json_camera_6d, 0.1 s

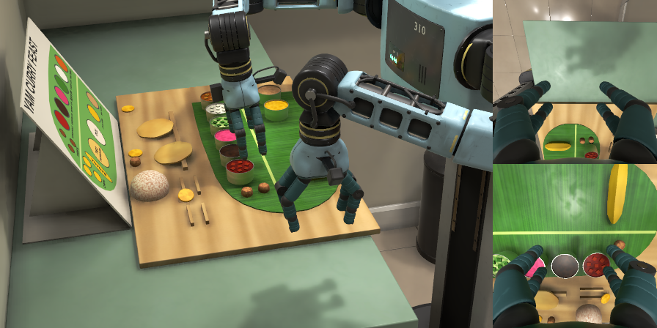R 2 -52 1583, 15 84 52, 20 49 -85, 89, tips 19 -53 132, 19 53 131, -19 52 131, -19 -52 131. L 111 76 1266, 3 86 50, -98 13 -15, 69, tips 18 43 131, 19 -43 131, -19 -43 131, -19 42 131. Base. Camera 843, -3 -86 -51
{"right": {"position": [0.002, -0.052, 1.583], "rotation": [0.969, -0.227, 0.094, 0.197, 0.490, -0.849], "gripper": 0.089, "thumb": [0.019, -0.053, 0.132], "index": [0.019, 0.053, 0.131], "middle": [-0.019, 0.052, 0.131], "ring": [-0.019, -0.052, 0.131]}, "left": {"position": [0.111, 0.076, 1.266], "rotation": [0.197, 0.489, -0.850, -0.980, 0.126, -0.154], "gripper": 0.069, "thumb": [0.018, 0.043, 0.131], "index": [0.019, -0.043, 0.131], "middle": [-0.019, -0.043, 0.131], "ring": [-0.019, 0.042, 0.131]}, "base": [0.000, 0.000, 0.000]}

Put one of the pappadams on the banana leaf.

{"right": {"position": [-0.065, -0.062, 1.610], "rotation": [0.956, -0.287, 0.057, 0.198, 0.492, -0.848], "gripper": 0.090, "thumb": [0.019, -0.053, 0.131], "index": [0.019, 0.053, 0.131], "middle": [-0.019, 0.053, 0.132], "ring": [-0.019, -0.053, 0.131]}, "left": {"position": [0.111, 0.076, 1.266], "rotation": [0.196, 0.488, -0.850, -0.980, 0.126, -0.154], "gripper": 0.070, "thumb": [0.018, 0.043, 0.131], "index": [0.019, -0.043, 0.131], "middle": [-0.019, -0.043, 0.131], "ring": [-0.019, 0.043, 0.131]}, "base": [0.000, 0.000, 0.000]}
